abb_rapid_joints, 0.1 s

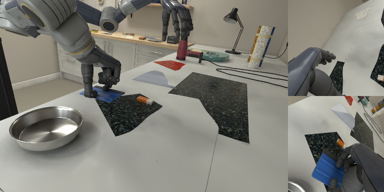R joints -31 79 72 52 -31 -100 -104, 616 -27 84, 13 2 -99, 1 100 2, 17, tips 16 22 107, 18 63 108, 6 45 63, -10 43 56, -22 41 51. L joints 34 83 -41 46 83 -78 -42, 690 259 232, 18 -18 -97, -69 68 -26, 96, tips 15 12 123, 21 -106 124, 4 -106 125, -13 -107 122, -28 -104 102. Torso joints 593. Camera 897 -363 282, -39 83 -41, 88 46 9
T_ROB_R: MoveAbsJ [-31.5,79.1,72.4,51.5,-31.2,-99.6,-103.7], vmax, fine, tool0;
T_ROB_R: g_MoveTo 17.2;
T_ROB_R: Set_thumb [15.9,21.7,107.1];
T_ROB_R: Set_index [18.0,63.2,107.9];
T_ROB_R: Set_middle [6.1,44.6,63.2];
T_ROB_R: Set_ring [-10.3,42.6,56.4];
T_ROB_R: Set_little [-21.8,41.4,51.2];
T_ROB_L: MoveAbsJ [34.1,82.5,-41.2,45.9,83.0,-77.9,-42.2], vmax, fine, tool0;
T_ROB_L: g_MoveTo 96.0;
T_ROB_L: Set_thumb [15.1,12.0,123.1];
T_ROB_L: Set_index [21.1,-105.7,124.2];
T_ROB_L: Set_middle [4.0,-106.2,125.3];
T_ROB_L: Set_ring [-12.5,-106.9,121.5];
T_ROB_L: Set_little [-28.1,-104.4,102.2];
Set_torso [592.7];

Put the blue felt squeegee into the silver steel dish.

T_ROB_R: MoveAbsJ [-30.9,77.1,72.1,59.2,-30.8,-105.9,-108.5], vmax, fine, tool0;
T_ROB_R: g_MoveTo 2.0;
T_ROB_R: Set_thumb [15.9,27.7,105.1];
T_ROB_R: Set_index [19.0,55.1,103.9];
T_ROB_R: Set_middle [6.1,44.1,63.6];
T_ROB_R: Set_ring [-10.0,42.0,56.4];
T_ROB_R: Set_little [-21.4,41.2,51.5];
